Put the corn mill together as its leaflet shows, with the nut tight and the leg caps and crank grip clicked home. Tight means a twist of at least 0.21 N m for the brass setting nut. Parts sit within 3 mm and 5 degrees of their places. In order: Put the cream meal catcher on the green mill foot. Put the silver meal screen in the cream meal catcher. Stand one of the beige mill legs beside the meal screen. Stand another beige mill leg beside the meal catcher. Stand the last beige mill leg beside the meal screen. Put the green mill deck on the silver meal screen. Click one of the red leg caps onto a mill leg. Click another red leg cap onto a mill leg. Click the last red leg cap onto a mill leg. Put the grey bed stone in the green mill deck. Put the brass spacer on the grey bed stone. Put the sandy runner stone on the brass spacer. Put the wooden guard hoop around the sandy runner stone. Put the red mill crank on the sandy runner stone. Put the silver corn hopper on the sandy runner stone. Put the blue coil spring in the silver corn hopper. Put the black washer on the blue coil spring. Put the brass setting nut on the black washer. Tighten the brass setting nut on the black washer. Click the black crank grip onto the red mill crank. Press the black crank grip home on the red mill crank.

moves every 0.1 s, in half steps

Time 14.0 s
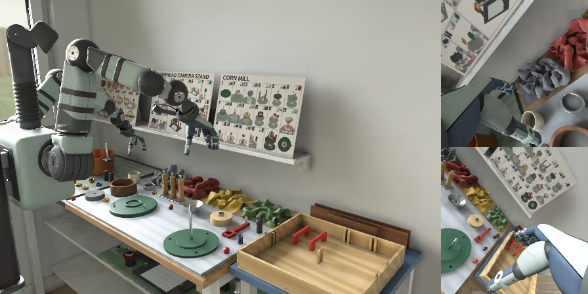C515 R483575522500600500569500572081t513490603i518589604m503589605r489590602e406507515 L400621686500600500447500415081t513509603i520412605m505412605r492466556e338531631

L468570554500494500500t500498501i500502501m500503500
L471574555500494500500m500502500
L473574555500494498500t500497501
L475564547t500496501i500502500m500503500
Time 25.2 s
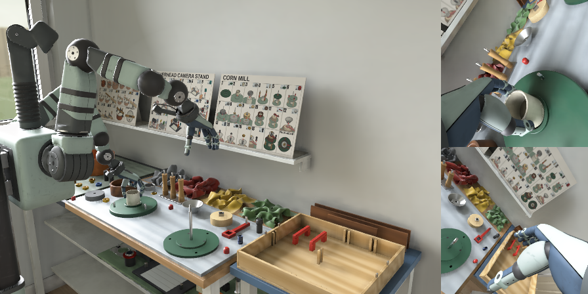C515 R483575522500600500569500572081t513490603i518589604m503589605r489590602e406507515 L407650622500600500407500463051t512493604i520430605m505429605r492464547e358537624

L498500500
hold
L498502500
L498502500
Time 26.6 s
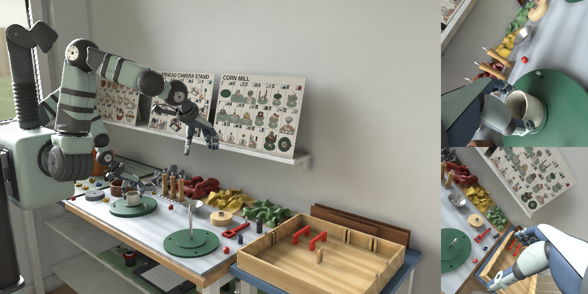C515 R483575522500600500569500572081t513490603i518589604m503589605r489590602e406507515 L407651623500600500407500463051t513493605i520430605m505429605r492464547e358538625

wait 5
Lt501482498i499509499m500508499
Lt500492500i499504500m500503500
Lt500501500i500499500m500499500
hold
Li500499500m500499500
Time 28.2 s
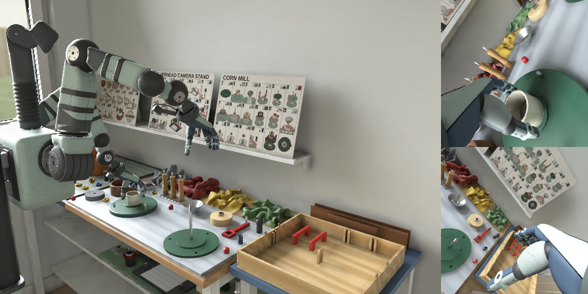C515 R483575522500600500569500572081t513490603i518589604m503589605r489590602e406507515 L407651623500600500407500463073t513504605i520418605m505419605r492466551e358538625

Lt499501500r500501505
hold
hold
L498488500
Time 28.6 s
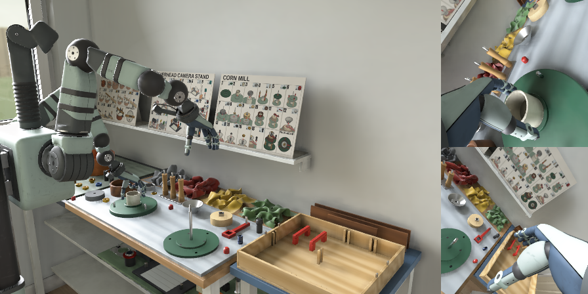C515 R483575522500600500569500572081t513490603i518589604m503589605r489590602e406507515 L407651623500600500407500463074t512504605i520417605m505418605r492467555e358538625

L498474500
L496456501
L497444505
L497446529500494498500
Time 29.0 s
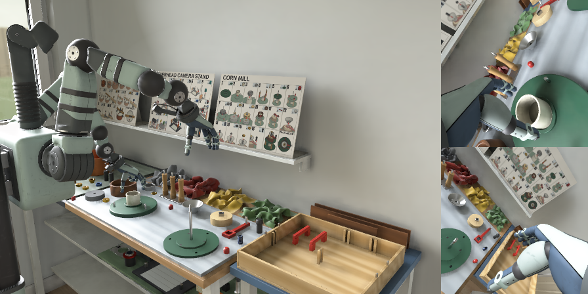C515 R483575522500600500569500572081t513490603i518589604m503589605r489590602e406507515 L407642624500600500407500463074t512504605i520417605m505418605r492466555e354532622

L497456555500486498500
L498476577500480500500
L500490589500478500500
L499500591500476500500
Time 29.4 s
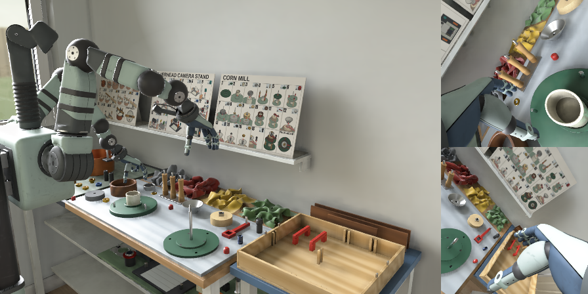C515 R483575522500600500569500572081t513490603i518589604m503589605r489590602e406507515 L408638640500600500413500450074t512504605i520417605m505418605r492466555e348530624

L499500591500476500500
L500504589500478500500
L504508588500480500500
L512516585500480500500
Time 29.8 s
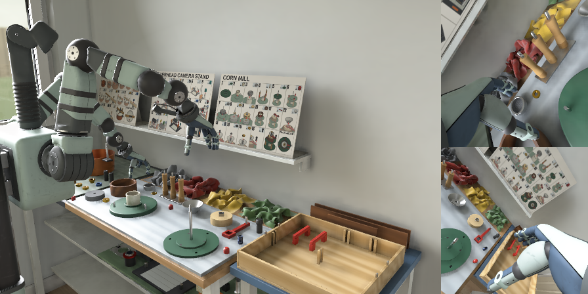C515 R483575522500600500569500572081t513490603i518589604m503589605r489590602e406507515 L408639659500600499422500437074t512504605i520417605m505418605r492466555e347534629

L520522582500482500500
L525528579500484500500
L526532575502486500500
L519540552502490498500
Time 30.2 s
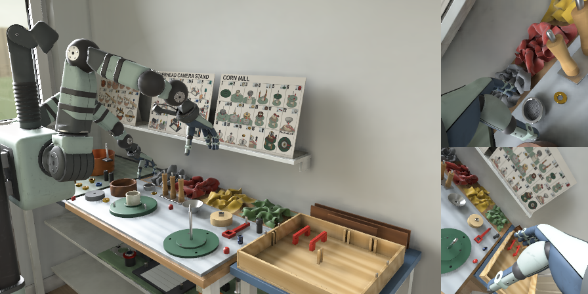C515 R483575522500600500569500572081t513490603i518589604m503589605r489590602e406507515 L414645675500600500430500429074t512504605i520417605m505418605r492466555e352544634

L508546527502494498500
L502542510
L500532502
L498516498
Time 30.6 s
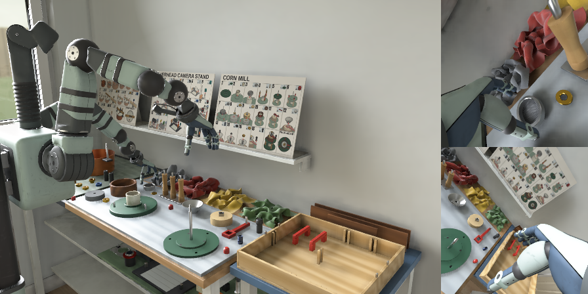C515 R483575522500600500569500572081t513490603i518589604m503589605r489590602e406507515 L415654677501600500431500428074t512504605i520417605m505418605r492466555e356552636

hold
L498498498500500500500
hold
L498500498
L498504498
L498512498
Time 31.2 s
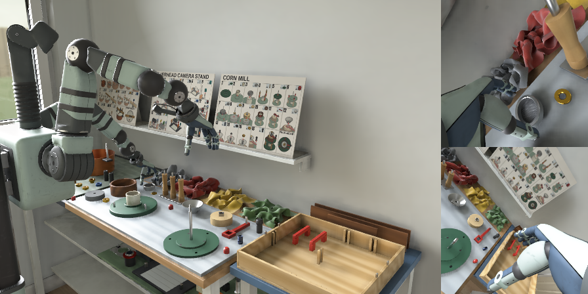C515 R483575522500600500569500572081t513490603i518589604m503589605r489590602e406507515 L415654677500600500431500428074t512504605i520417605m505418605r492466555e356553636

L498518500
L498524498
L498520498
L500514498
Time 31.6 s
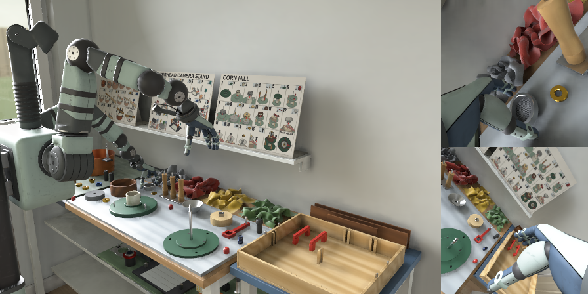C515 R483575522500600500569500572081t513490603i518589604m503589605r489590602e406507515 L415659677500600500431500428074t512504605i520417605m505418605r492466555e357556637

L498506500
L498502498
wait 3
Lt500499500i500501500m500502500
Lt500495500i500505500m500505500
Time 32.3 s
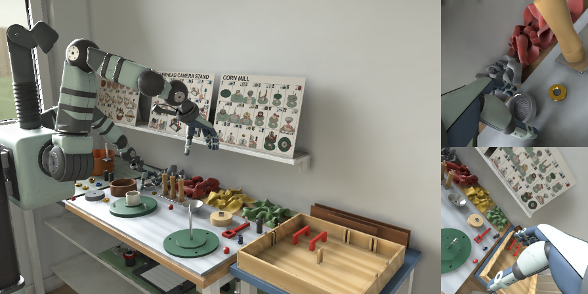C515 R483575522500600500569500572081t513490603i518589604m503589605r489590602e406507515 L415660677500600500431500428074t512504605i520417605m505418605r492466555e357557637

Lm500505500
Lt500496500i500504500m500505500
Lt500496500i500504500m500505500
Lt500496500i500504500m500505500
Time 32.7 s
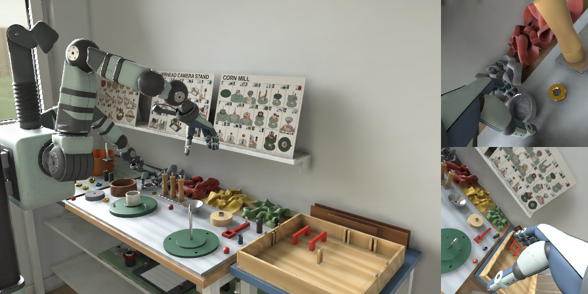C515 R483575522500600500569500572081t513490603i518589604m503589605r489590602e406507515 L415660677500600500431500428062t513499605i520423605m505424605r492466555e357557637

Lt500496500i500504500m500505500
Lt500496500i500504500m500505500
Lt500496500i500504500m500505500
Lt500501500i500504500m500499500
Li500505500m500499500
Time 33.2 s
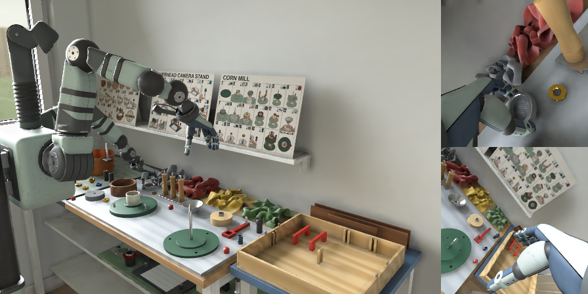C515 R483575522500600500569500572081t513490603i518589604m503589605r489590602e406507515 L415660677500600500431500428054t513496605i520429605m505429605r492466555e357557637

Lt500498500i500501500m500501500
Lt500489500i499503500m500506500r500500499
Lt501482499i499505500m500509499r500500497
Lt501481498i499507499m500509498
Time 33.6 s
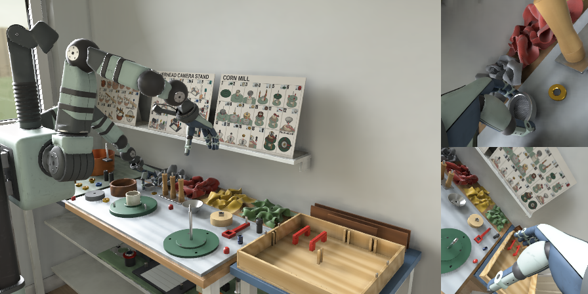C515 R483575522500600500569500572081t513490603i518589604m503589605r489590602e406507515 L415660677500600500431500428052t513494605i520430606m505429605r492466553e357557637

L498496500t501481498i500508499m500509498
L498486500i500509499m500510498r500500498
L498472500r500500498
L498454500r500500498
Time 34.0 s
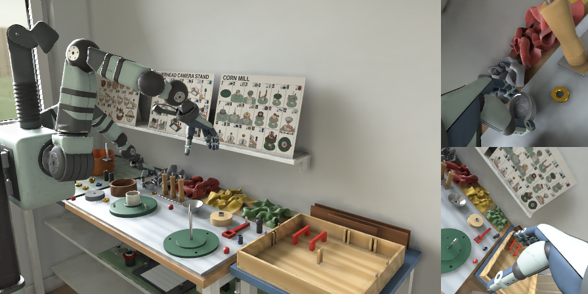C515 R483575522500600500569500572081t513490603i518589604m503589605r489590602e406507515 L415656677500600500431500428051t513494605i520430605m505429605r492466551e357555636

L498440500
L496426490r500500498
L494420479500502500500
L490434453500510500500
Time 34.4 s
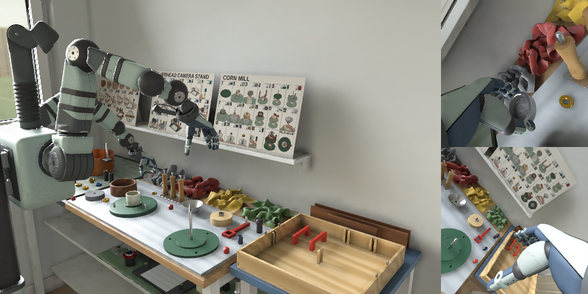C515 R483575522500600500569500572081t513490603i518589604m503589605r489590602e406507515 L414641674501600500430500428051t513494605i521430605m505429605r492466549e353544633

L488458429500518500500r500499499
L485480411500522500500e481462483
L485492407500522500500e488472486
L484496405500522502500
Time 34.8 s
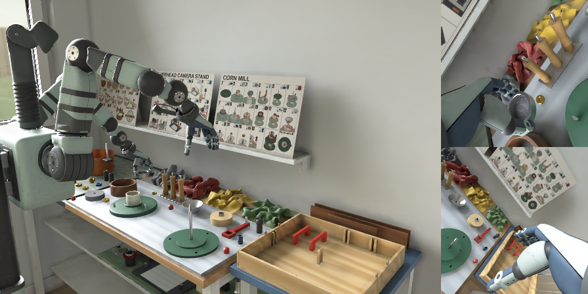C515 R483575522500600500569500572081t513490603i518589604m503589605r489590602e406507515 L412638656501600500420501440051t513493605i521430605m505429605r492465548e349535629

L487494409500522502500r500499499
L487496409500522500500
L487496407498522500500
L485496407498522500500
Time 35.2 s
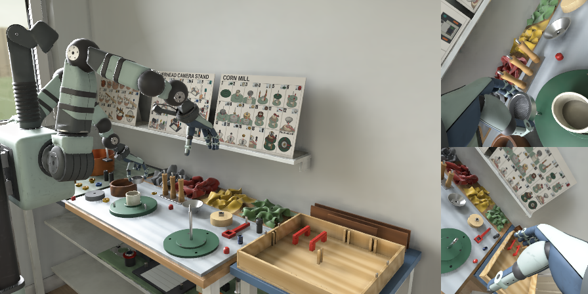C515 R483575522500600500569500572081t513490603i518589604m503589605r489590602e406506515 L409637637500600500412500453051t513493605i521430605m505429605r492465547e349530624

L483496410500520500500
L486508425500516500500
L489518447500512500500
L495526472
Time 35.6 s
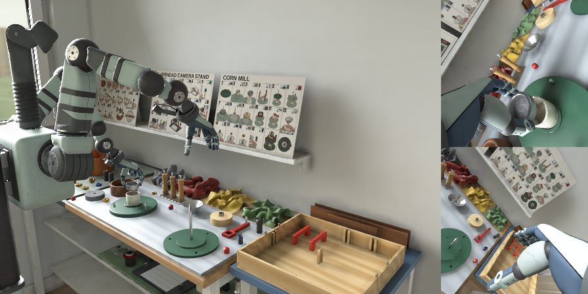C515 R483575522500600500569500572081t513490603i518589604m503589605r489590602e406506515 L407639623500600500407500463051t513493605i521430605m505429605r492465547e351528620

L498528490
L498518498
L496506501
hold
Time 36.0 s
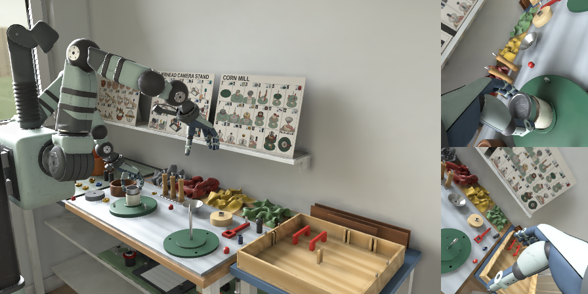C515 R483575522500600500569500572081t513490603i518589604m503589605r489590602e406506515 L407643623500600500407500463051t513493605i521430605m505429605r492465547e354531621

hold
hold
hold
hold
L500500498
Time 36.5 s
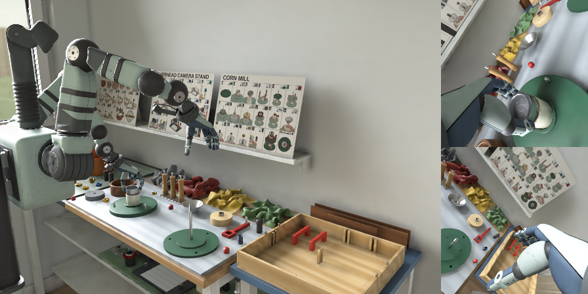C515 R483575522500600500569500572081t513490603i518589604m503589605r489590602e406506515 L407643623500600500407500463051t513493605i521430605m505429605r492465547e354531621

L502500498
hold
L498500498
L498502498
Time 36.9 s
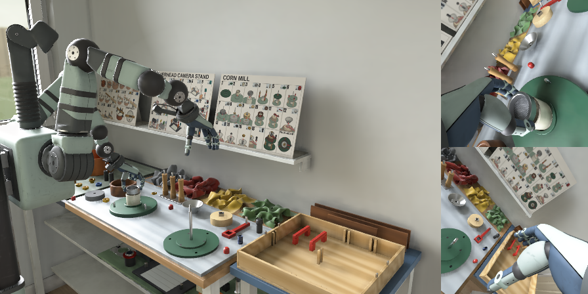C515 R483575522500600500569500572081t513490603i518589604m503589605r489590602e406506515 L408643623500600500407500463051t513493605i521430605m505429605r492465547e354531621

L498504498
L498504500
L496504501
L496502501
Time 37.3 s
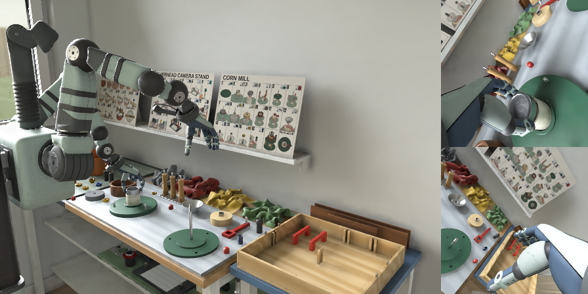C515 R483575522500600500569500572081t513490603i518589604m503589605r489590602e406506515 L408644623500600500407500463051t513494605i521430605m505429605r492465547e355532622

L496502501
L498502500
L498504500
hold
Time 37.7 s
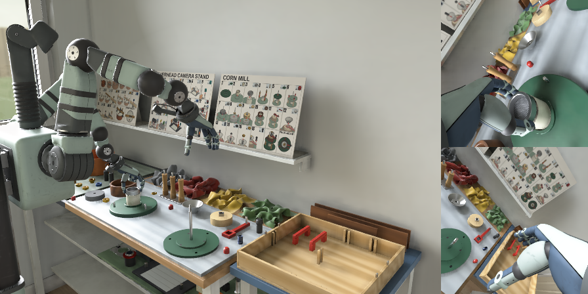C515 R483575522500600500569500572081t513490603i518589604m503589605r489590602e406506515 L407645623500600500407500463051t513494605i521430605m505429605r492465547e355533622

L498502498
L498502498
L496504499
hold
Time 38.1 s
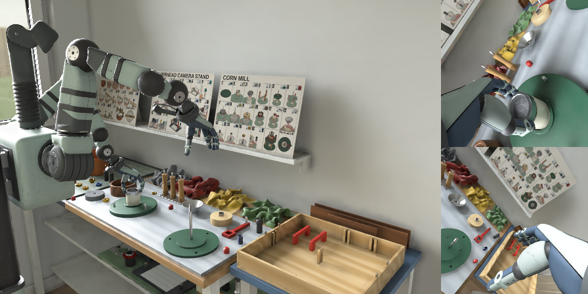C515 R483575522500600500569500572081t513490603i518589604m503589605r489590602e406506515 L407645623500600500407500463051t513494605i521430605m505429605r492465547e356533622

L496502501
L498504500
hold
L498498500
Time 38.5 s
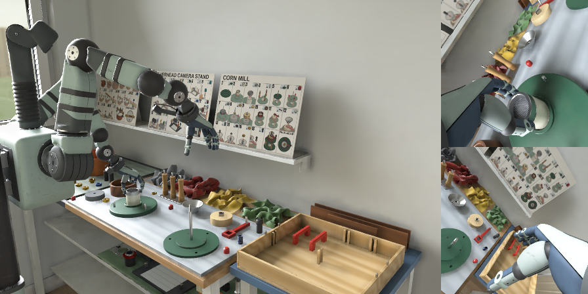C515 R483575522500600500569500572081t513490603i518589604m503589605r489590602e406506515 L407646623500600500407500463051t513494605i521430605m505430605r492465547e356534622

hold
L498500500
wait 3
Lt502483499i498508500r500499500
L496500499t501492500i499504500m500504500
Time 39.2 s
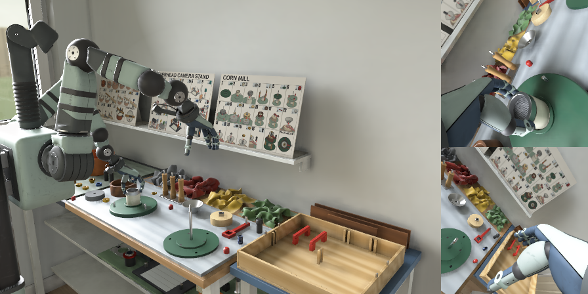C515 R483575522500600500569500572081t513490603i518589604m503589605r489590602e406506515 L407646623500600500407500463051t513494605i520430605m505430605r492464547e356533622

Lt499500500i501500500m500500501r500501500
Lt500501500i501500500m500499500r500501500
Li500499500
Lt500501500m500499499
Lt500501500i500498500m500498500
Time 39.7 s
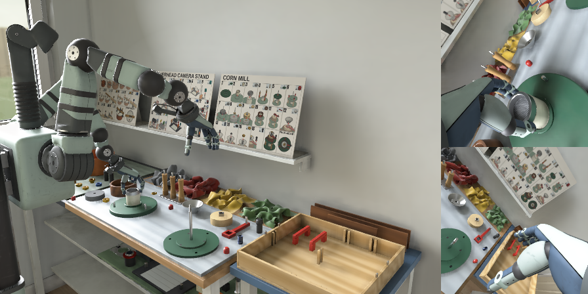C515 R483575522500600500569500572081t513490603i518589604m503589605r489590602e406506515 L407646623500600500407500463055t513496605i520428605m505428605r492465547e356533622

Lt500505500i500494500m500494500r500500501
Lt500507500i500491500m500492500r500501504
Lt500505500r500502505
Lr500501505
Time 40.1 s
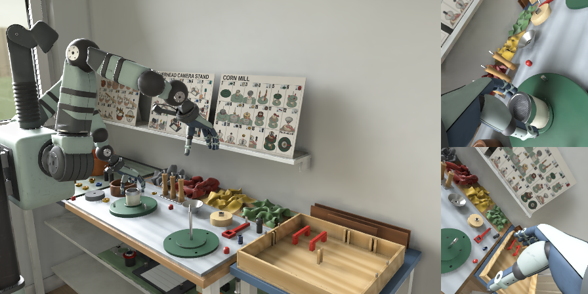C515 R483575522500600500569500572081t513490603i518589604m503589605r489590602e406506515 L407646623500600500407500463070t513502605i521420605m505420605r492466551e356533622

Li499499500r500500504
Lr500500503
hold
hold
L498486500r500500501
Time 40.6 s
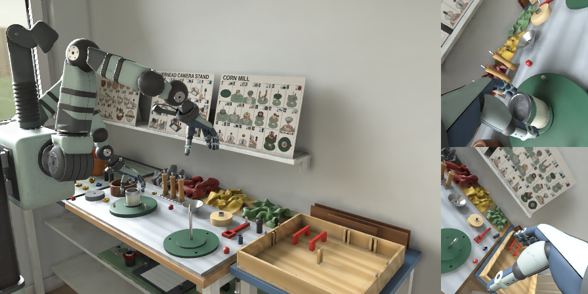C515 R483575522500600500569500572081t513490603i518589604m503589605r489590602e406506515 L407646623500600500407500463070t513502605i520419605m505419605r492467555e356533622

L500472502
L500454502
L500442502m500501500
L508430511500498500500t500499500i500501500
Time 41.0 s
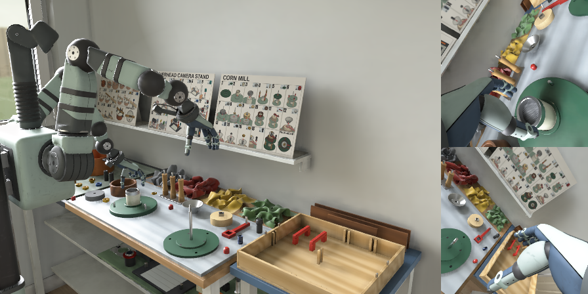C515 R483575522500600500569500572081t513490603i518589604m503589605r489590602e406506515 L408637623500600500407500463070t513502605i520419605m505420605r492466556e351527619

L520428525500494500500t500498500m500502500
L537446543500488500500t500499500m500501500
L551470554500482500500t500494500i500503500m500503500r500500499
L559486561500478500500t500499500i500501500m500502500r500499500
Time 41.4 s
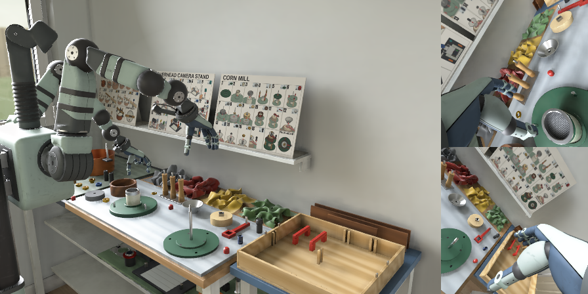C515 R483575522500600500569500572081t513490603i518589604m503589605r489590602e406506515 L415626631500600500410500456066t513500605i520421605m505421605r492466555e348523616

L561490565500478500500t500496500i500504500m500505500r500499500
L562488567500478498500t500496500i500505500m500505500r500500501
L560484567500480498500m500505500
L557486566500480500500t499496500i500505500m500505500
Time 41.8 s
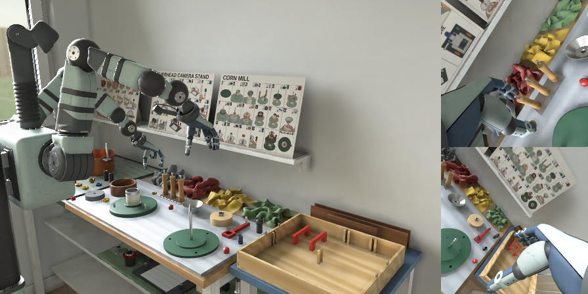C515 R483575522500600500569500572081t513490603i518589604m503589605r489590602e406506515 L428624645500600499418500442056t513495605i520426605m505427605r492466556e356529617

L553494562502480500500t499496500i500505500m500504500
L535518543502486498500t500496500
L516540524502492498500t500496500i500502500m500502500r500500499
L502544510t500500499
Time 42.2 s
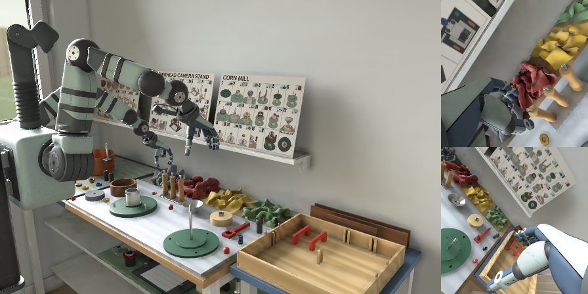C515 R483575522500600500569500572081t513490603i518589604m503589605r489590602e406506515 L437627654500600500425500434048t513491605i520431605m505431605r492466556e363537618

L496534503500500500500t500499500i500501500
L496518499
hold
hold
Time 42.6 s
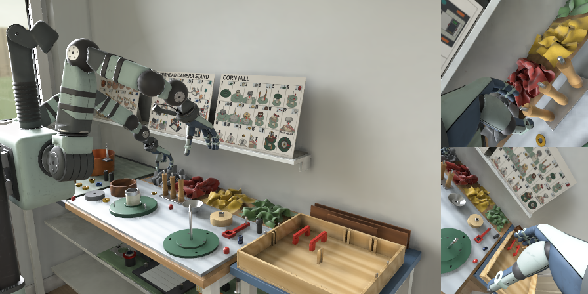C515 R483575522500600500569500572081t513490603i518589604m503589605r489590602e406506515 L437632655500600500425500434046t513490605i519431605m505431605r492466555e365540619

L498504500
L498512500t500498500i500502500m500501500
L498520500t500497500
L498526500t500492499i500504499m500504499r500500498
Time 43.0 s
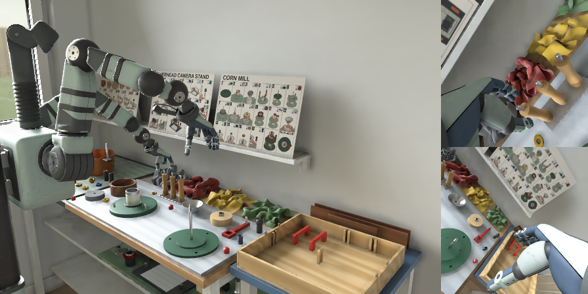C515 R483575522500600500569500572081t513490603i518589604m503589605r489590602e406506515 L437635655500600500425500434043t513488605i519433605m505432605r492466555e366541620

L498526500t500499500i500501500m500502500r500500501
L498526498t500496500i500503500m500503500r500500501
L498522498t500502500i500500501m500500501
L498514500
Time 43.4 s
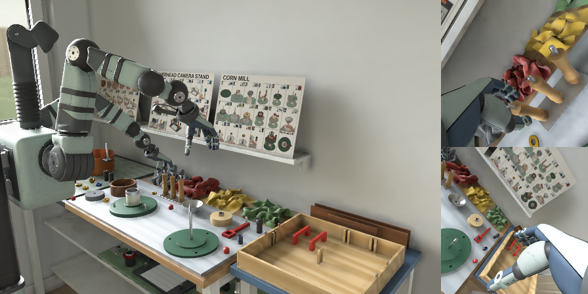C515 R483575522500600500569500572081t513490603i518589604m503589605r489590602e406506515 L437641655500600500425500434038t513486604i519435606m505435605r492466556e367545621

L496506501
hold
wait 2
Lt500496501i500505500m500504500
Lt500495501i500506500m500505500
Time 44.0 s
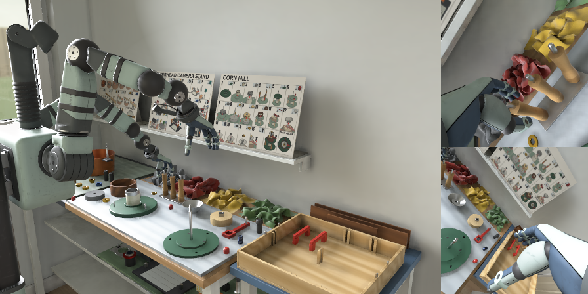C515 R483575522500600500569500572081t513490603i518589604m503589605r489590602e406506515 L437641655500600500425500434039t513487604i519435606m505435606r492466556e368546621

Lt500495500i500506500m500505500
Lt500494500i500507500m500505500
Lt500494500i500507500m500505500
Lt500495500i500507500m500505500
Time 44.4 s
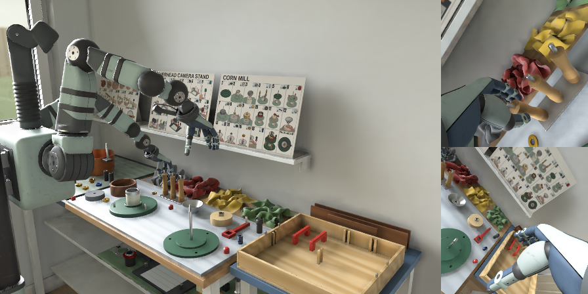C515 R483575522500600500569500572081t513490603i518589604m503589605r489590602e406506515 L437641655500600500425500434025t513480605i520444606m505441606r492466556e368546621

Lt500495500i500507500m500506500
Lt500495500i500507500m500506500
Lt500500499i500502499m500506499
Lt500494498i500505498m500502499
